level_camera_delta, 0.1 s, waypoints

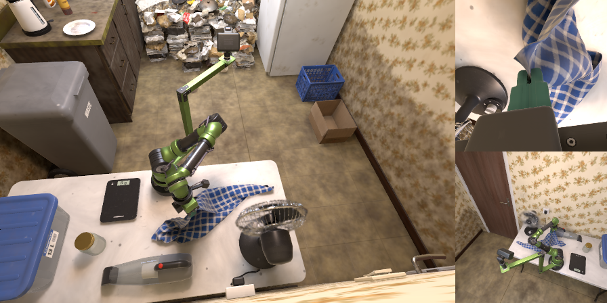R -117 856 270, 12 98 -13, -66 18 73, 3. Camera 1819, 2 84 55, 100 -3 0

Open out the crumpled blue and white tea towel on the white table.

R500500500500500500502
